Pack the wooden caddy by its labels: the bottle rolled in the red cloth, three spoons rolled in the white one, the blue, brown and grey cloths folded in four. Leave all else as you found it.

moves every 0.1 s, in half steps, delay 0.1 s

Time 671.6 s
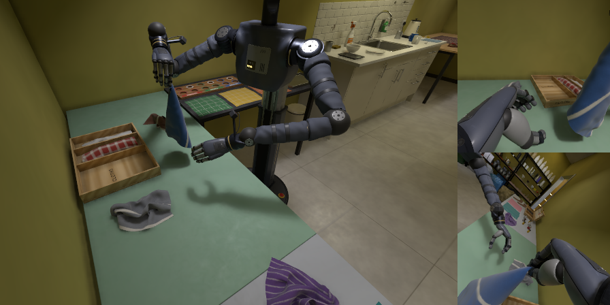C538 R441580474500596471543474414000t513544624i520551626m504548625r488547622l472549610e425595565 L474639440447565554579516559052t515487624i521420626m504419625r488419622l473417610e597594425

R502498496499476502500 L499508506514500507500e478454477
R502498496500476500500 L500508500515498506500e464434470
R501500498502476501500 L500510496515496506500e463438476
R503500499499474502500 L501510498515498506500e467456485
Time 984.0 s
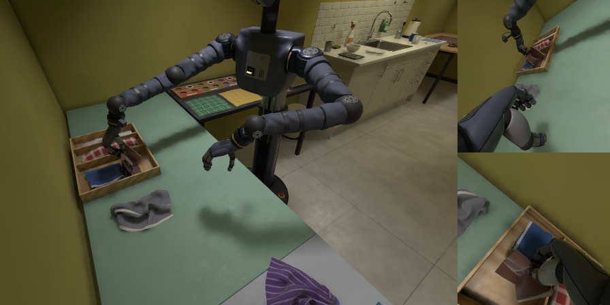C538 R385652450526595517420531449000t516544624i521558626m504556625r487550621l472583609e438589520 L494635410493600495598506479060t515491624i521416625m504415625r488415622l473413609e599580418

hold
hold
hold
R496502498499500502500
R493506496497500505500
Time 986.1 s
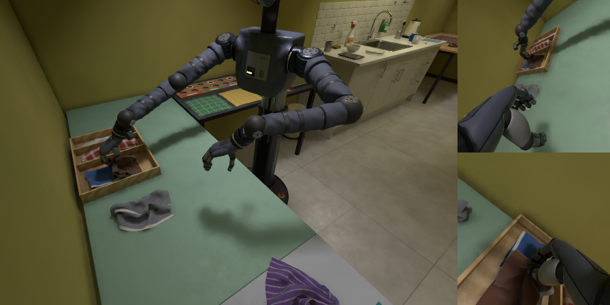C538 R374664444498600498416497446000t516544624i521558626m504556625r487550621l472583609e439600524 L494635410493600495598506479060t515491624i521416625m504415625r488415622l473413609e599580418

R496510495497500505500
R497506496498500504500
hold
hold
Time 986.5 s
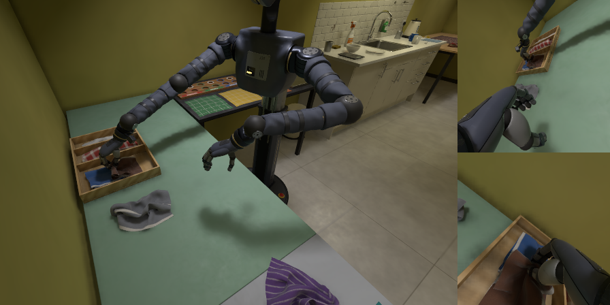C538 R373667443494600496416493446000t516544624i521558626m504556625r487550621l472583609e440600523 L494635410493600495598506479060t515491624i521416625m504415625r488415622l473413609e599580418

hold
hold
R496500498497500501500l500499500
R495500497495500504500t501512494i499490496m500499498r500504501l500496500
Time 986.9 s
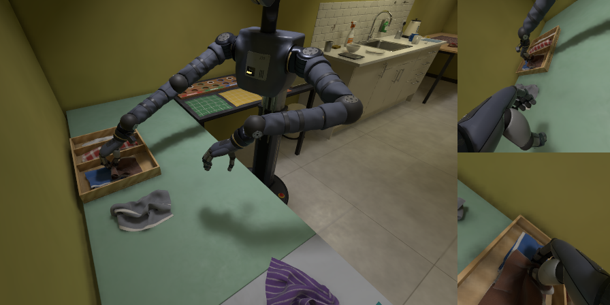C538 R373666443494600496416493446000t516544624i521558626m504556625r487550621l472583609e440600523 L494635410493600495598506479060t515491624i521416625m504415625r488415622l473413609e599580418

R494500495497500505500t500495499i500501499m500506500r500512501l500492500
R493500496497500505500t499484501i500508500m500511501r500517501l500489500
R494498495495500504500t499482501i500510500m500511501r500512500l501491500
R495502497497500505500r500507499
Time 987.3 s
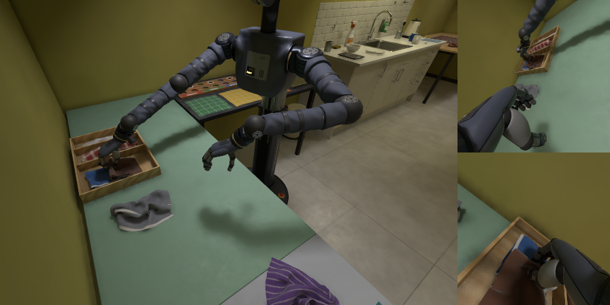C538 R371666442490599493417488446013t515535624i521562626m504564625r487564622l472573609e440600523 L494635410493600495598506479060t515491624i521416625m504415625r488415622l473413609e599580418

R497500496498500504500t500494500i500503500m500502500
hold
hold
hold
R495500497498500504500t500495500i500505500m500505500r500505500l500505500
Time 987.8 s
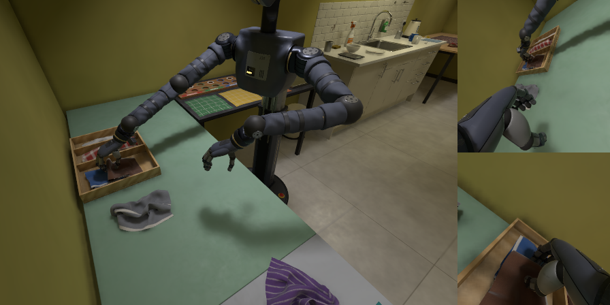C538 R371667441488599492417486446027t515526624i521568626m504568625r487568621l473570609e441600522 L494635410493600495598506479060t515491624i521416625m504415625r488415622l473413609e599580418

R490498493495500509500
R489496492492500511500
R486496493491500513500
R488492496492500516500
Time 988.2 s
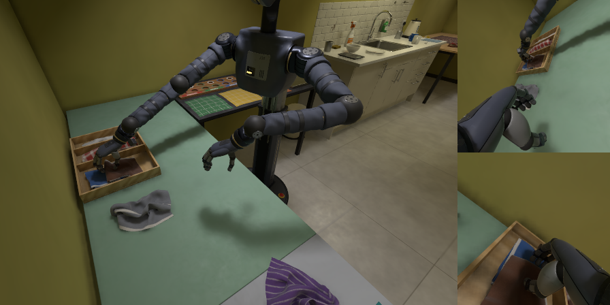C538 R368666440481597487418477447036t515521624i521572626m504573625r487573621l473575609e442601521 L494635410493600495598506479060t515491624i521416625m504415625r488415622l473413609e599580418

R497486496493500514500
R502478501493502510500
R501470503495500506500e477504535
R503470504498500504500e479496527
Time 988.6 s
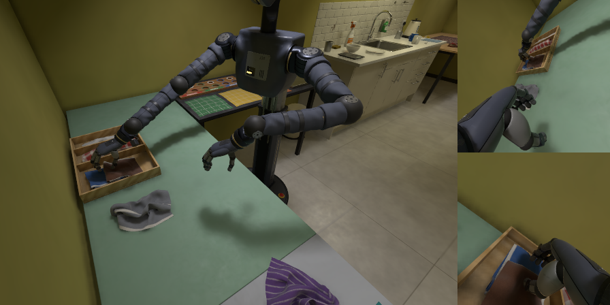C538 R367662439473595483420468449036t515521624i521573626m504573625r487573621l473575609e438603529 L494635410493600495598506479060t515491624i521416625m504415625r488415622l473413609e599580418

R505474503499500502500
R511476506500500500500
R513478509501500498500
R517480511502500496500
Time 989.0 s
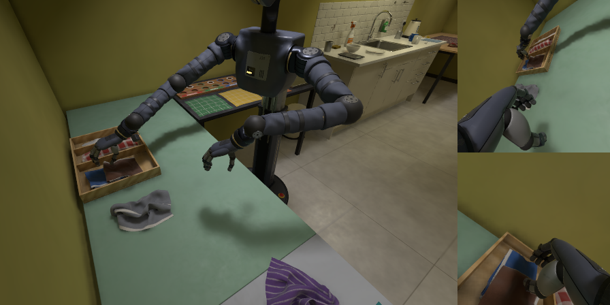C538 R369656440472594482421467449036t515521624i521573626m504573625r487573621l473575609e435603534 L494635410493600495598506479060t515491624i521416625m504415625r488415622l473413609e599580418

R517484511502500496500
R513490509
R511494506
R504496505
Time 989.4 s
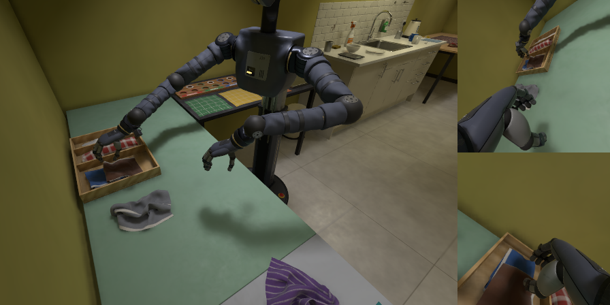C538 R372653442473595483420468449036t515521624i521573626m504573625r487573621l473575609e433604539 L494635410493600495598506479060t515491624i521416625m504415625r488415622l473413609e599580418

hold
hold
hold
R506504505504500493500
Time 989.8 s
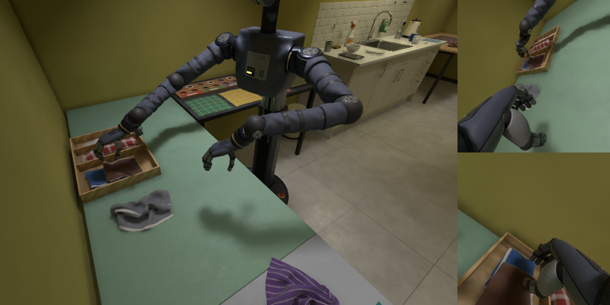C538 R373653443473595483420468449036t515521624i521573626m504573625r487573621l473575609e433604539 L494635410493600495598506479060t515491624i521416625m504415625r488415622l473413609e599580418

R511508513506500488500
R514510521511500483500
R519516528514500478500
R522518527515498476500
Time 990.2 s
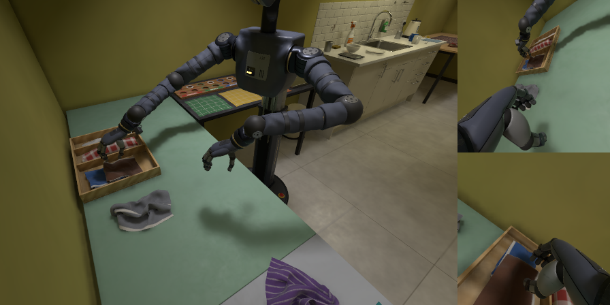C538 R376656447486599491417483447036t515521624i521573626m504573625r487573621l473575609e432603540 L494635410493600495598506479060t515491624i521416625m504415625r488415622l473413609e599580418

R522522523514498478500
R521524520513500480500
R521526520513500480500
R520526517513500484500
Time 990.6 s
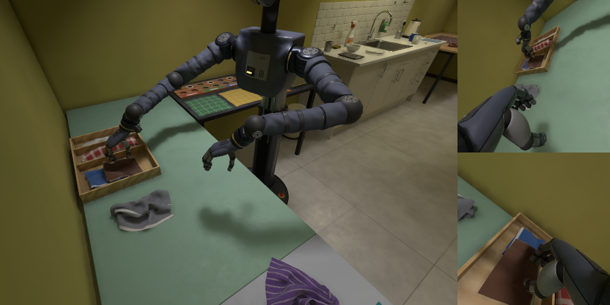C538 R382661452502600501416502446036t515521624i521573626m504573625r487573621l473575609e432603540 L494635410493600495598506479060t515491624i521416625m504415625r488415622l473413609e599580418

R517522516509500487500
R512518511507500490500
R508512506506500492500
R505506503
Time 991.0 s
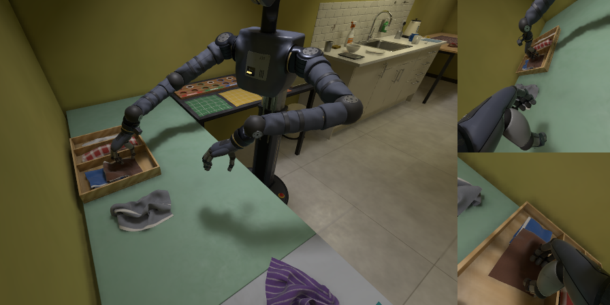C538 R385665455510599507417512446036t515521624i521573626m504573625r487573621l473575609e432603539 L494635410493600495598506479060t515491624i521416625m504415625r488415622l473413609e599580418

hold
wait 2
Rt500497500i501496501m500495501r499496501l500499500
hold
Rt500498500i501496501m500495501r499496501
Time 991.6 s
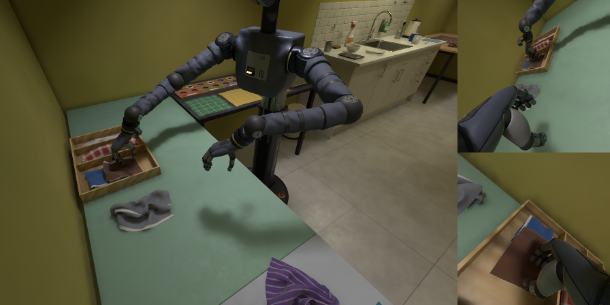C538 R385665455511599507417513446036t515520624i522571626m504570626r486571622l473574609e432603539 L494635410493600495598506479060t515491624i521416625m504415625r488415622l473413609e599580418

Ri500496500m500495501r500496501
Ri500496500m500495501r500495501
Ri500496500m500494500r501495500
Ri500496500m500493499r501493499
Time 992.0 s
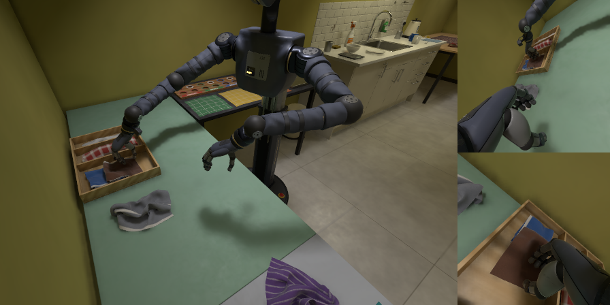C538 R385665455511599507417513446031t515519624i522566627m504564627r486566623l473574609e432603539 L494635410493600495598506479060t515491624i521416625m504415625r488415622l473413609e599580418

Ri499495500m500493498r501493499
Ri499494499r501493499
Ri499493499
Ri500495499
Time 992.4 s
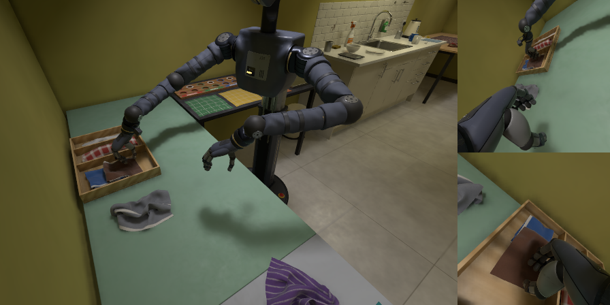C538 R385665455511599507417513446024t515519624i521559626m504556625r488557622l473574609e432603539 L494635410493600495598506479060t515491624i521416625m504415625r488415622l473413609e599580418

hold
R500500500
R500504500
R500508500
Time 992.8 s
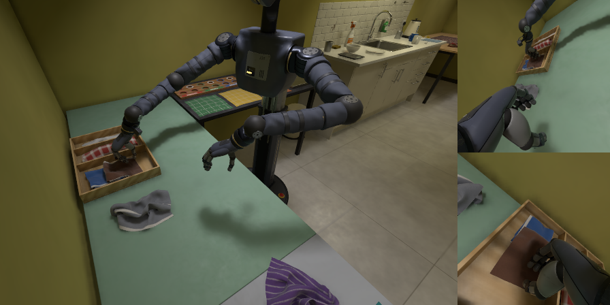C538 R385666455511599507417513446022t515519624i521556626m504556625r488556622l473574609e433603539 L494635410493600495598506479060t515491624i521416625m504415625r488415622l473413609e599580418

R500514500
R500516500
R500518500
R499518502
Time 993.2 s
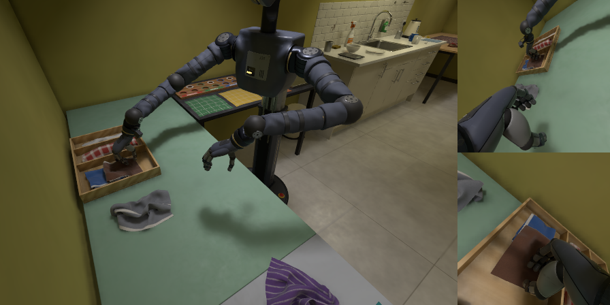C538 R385669455511599507417513446022t515519624i521556626m504556625r488556622l473574609e434604537 L494635410493600495598506479060t515491624i521416625m504415625r488415622l473413609e599580418

R500516500497500501500
R501514498
R500510500
R500506500
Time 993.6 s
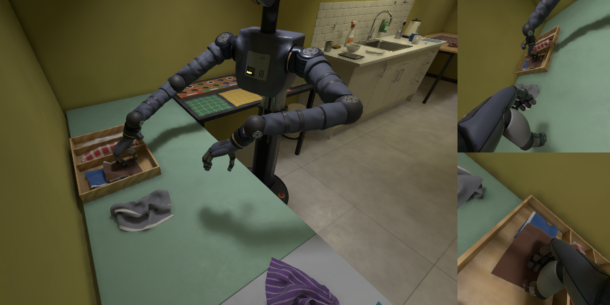C538 R385672455510599506417512446022t515519624i521556626m504556625r488556622l473574609e435606537 L494635410493600495598506479060t515491624i521416625m504415625r488415622l473413609e599580418

hold
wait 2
R499502502
hold
R500502500
